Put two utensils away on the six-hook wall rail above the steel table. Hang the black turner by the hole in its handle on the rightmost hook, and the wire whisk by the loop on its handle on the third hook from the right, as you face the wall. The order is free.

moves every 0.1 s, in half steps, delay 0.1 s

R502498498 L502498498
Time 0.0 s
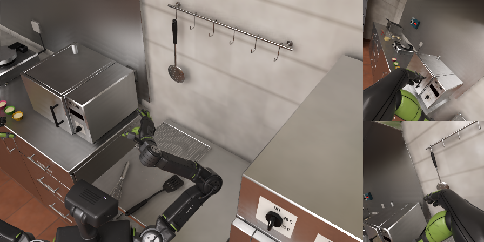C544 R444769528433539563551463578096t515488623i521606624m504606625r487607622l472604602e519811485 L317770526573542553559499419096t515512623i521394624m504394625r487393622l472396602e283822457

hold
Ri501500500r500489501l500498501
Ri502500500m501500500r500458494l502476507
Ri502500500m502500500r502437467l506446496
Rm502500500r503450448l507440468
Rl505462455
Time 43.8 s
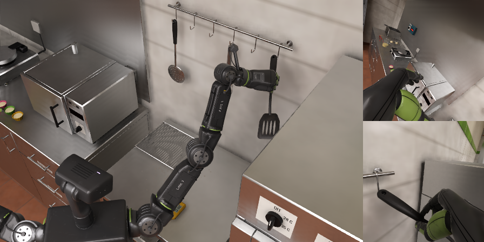C544 R578723528543576548590467472004t517534624i516560625m507545563r490543556l478542551e509757475 L317736526573542553559499419096t515512623i521394624m504394625r487393622l472396602e283788457

R502506498501498506500
R504508503503498505500
R503508505506498503500
R506510503506498503500
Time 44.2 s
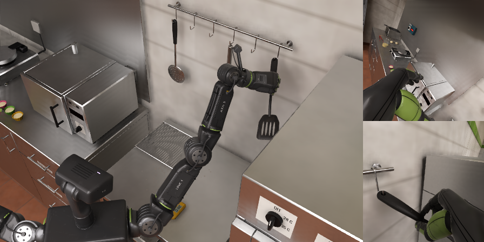C544 R579725529538578550592472473004t517534624i516560625m507545563r490543556l478542551e508756475 L317736526573542553559499419096t515512623i521394624m504394625r487393622l472396602e283788457

R504506501
R500502498502500500500
R498498498t502533484i507466481
hold
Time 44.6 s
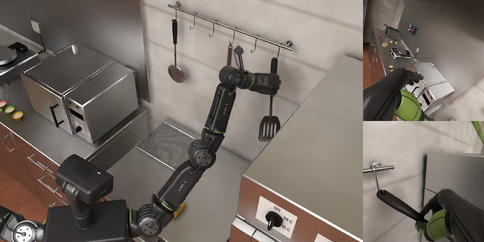C544 R580727529537577552593474473004t517534624i516560625m507545563r490543556l478542551e511759475 L318736526573542553559499419096t515512623i521394624m504394625r487393622l472396602e283788457

hold
R500508500512496498500
R503520506525494497500e572564474
R509528509529494498500
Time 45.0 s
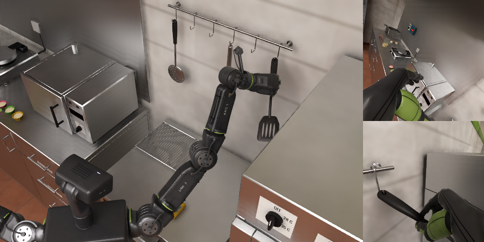C544 R579727530537574556593474473004t516534624i516560625m507545563r490543556l478542551e515762474 L317736526573542553559499419096t515512623i521394624m504394625r487393622l472396602e283788457

R507528511530494500500
R504528515530496500500
R503526519530496500500
R503522521528494500500t501530486i506469483
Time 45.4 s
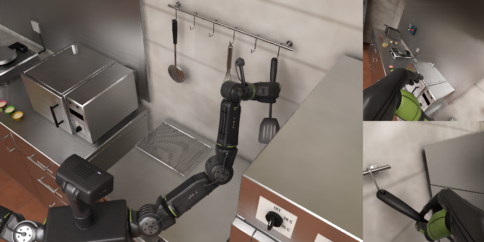C544 R581733534536559572593480471004t516534624i516560625m507545563r490543556l478542551e528776470 L318736526573542553559499419096t515512623i521394624m504394625r487393622l472396602e283788457

R505520521528494500500t500522491i504476489m500501499r500501499l500500499
R505520523530494500500t499514495i503483493
R503518525531494498500t499518494i502480492
R503514525529496498500t500522492i503476490
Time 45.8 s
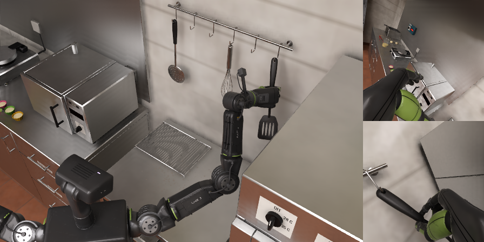C544 R582738539533541585594487470005t517533624i518560625m507546562r490543555l478542550e533787467 L318736526573542553559499419096t515512623i521394624m504394625r487393622l472396602e283788457

R503514525528494500500t500521492i504478491
R502512527528494500500t499515495i503484494
R504510527528494500500
R505508525524496499500t499517494i503482493m500499501
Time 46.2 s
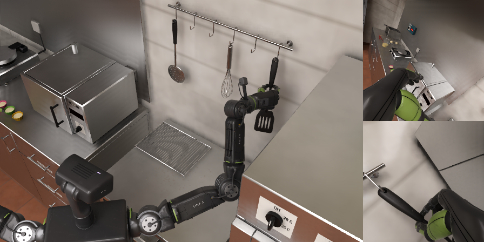C544 R583741546530521593595493471005t516533624i516560625m507546562r490544555l478542550e536795465 L318736526573542553559499419096t515512623i521394624m504394625r487393622l472396602e283788457

R503504519518498499500t500521492i504479491l500500501
R499500510510498497500t501524491i505475489
Rt499517494i503482493
Rt499519493i503481492
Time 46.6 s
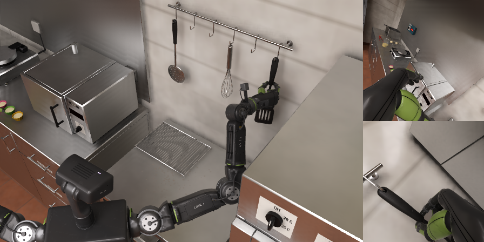C544 R584742551528507596596496472005t516533624i516560625m507545562r490544555l478542551e537798464 L318736526573542553559499419096t515512623i521394624m504394625r487393622l472396602e283788457

Rt500522492i504477490
Rt501526489i505474487
Rt501529487i505470485
R496496497t498515495i499483493
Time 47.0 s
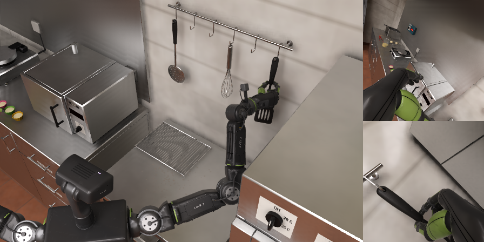C544 R584742551528507596596496472005t518533624i518560625m507545562r490544555l478542551e537798464 L318736526573542553559499419096t515512623i521394624m504394625r487393622l472396602e283788457

R495496495500500500500t499500500i500501500
R495498493t500498500i501503500
Rt500496500i501504500
Rt500490500i501510500m500500502r500499502l500499501
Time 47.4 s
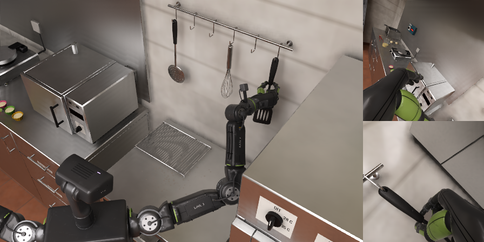C544 R583742550528507596596496473008t516531624i516563625m507545562r490544555l478542551e538798464 L318736526573542553559499419096t515512623i521394624m504394625r487393622l472396602e283788457

R499498496t499488500i499512500m500499507r500497504l501498505
R497498494t499492500i499508500m500498508r500498504l501499503
R495500493t499497500m500499507r500499507l501498504
R495500491i499500500m500500505r500499505l501498503
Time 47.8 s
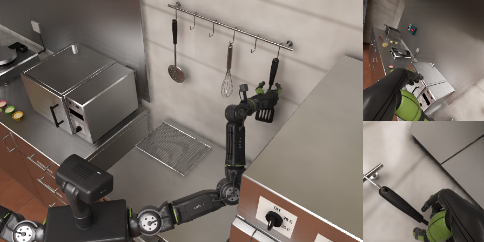C544 R583742550528507596596496473024t516520624i516574625m507543570r490541560l478540555e538799464 L318736526573542553559499419096t515512623i521394624m504394625r487393622l472396602e283788457

R493500489r500499504
R483506477r500500502l500500502
R469514461r500500502
R457526446l500500501
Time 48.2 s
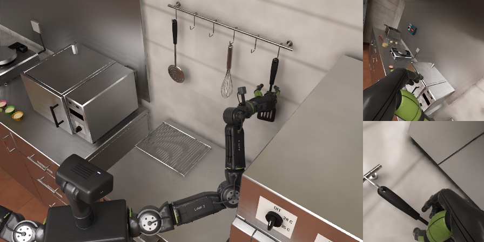C544 R581744547528507596596496472024t515520624i515574625m507543573r490540565l479538558e538801462 L318736526573542553559499419096t515512623i521394624m504394625r487393622l472396602e283788457

R450534437m500500501l500500501
R447540432
R447542434
R451540443e502544460
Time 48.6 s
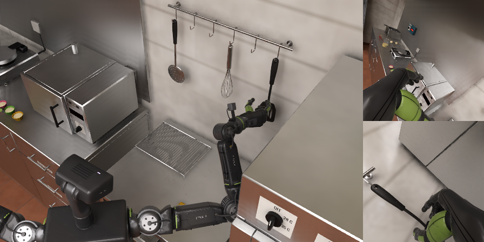C544 R570752533528507596596496472024t515520624i515574625m507543574r490540566l478538559e541810452 L318736526573542553559499419096t515512623i521394624m504394625r487393622l472396602e283788457

R462534454e500542470
R472526466
R481518477
R489510488
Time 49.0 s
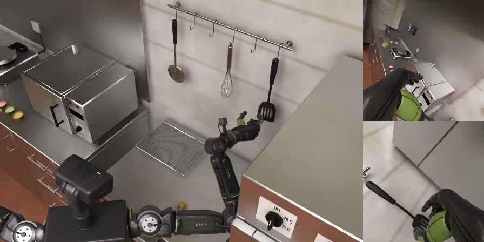C544 R563759524528507596596496472024t515520624i515574625m507543574r490540566l478539559e542818445 L318736526573542553559499419096t515512623i521394624m504394625r487393622l472396602e283788458

hold
hold
hold
hold
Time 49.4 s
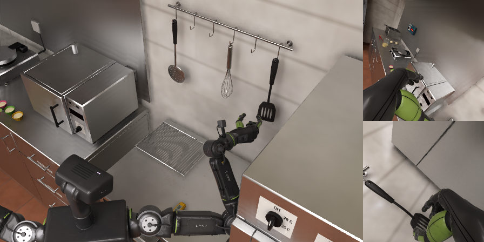C544 R562760523528507596596496472024t515520624i515574625m507543574r490540566l478539559e541819444 L318736526573542553559499419096t515512623i521394624m504394625r487393622l472396602e283788457

hold
hold
hold
hold
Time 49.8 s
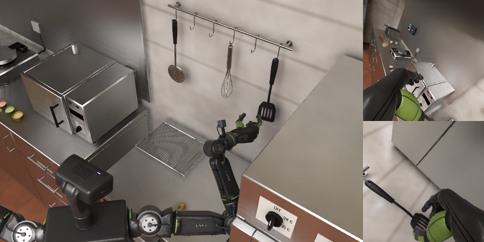C544 R562760523528507596596496472024t515520624i515574625m507543574r490540566l478539559e541819444 L318736526573542553559499419096t515512623i521394624m504394625r487393622l472396602e283788457

hold
hold
hold
hold
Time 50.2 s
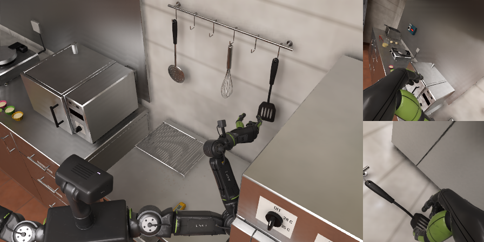C544 R562760523528507596596496472024t515520624i515574625m507543574r490540566l478539559e541819444 L318736526573542553559499419096t515512623i521394624m504394625r487393622l472396602e283788457

done
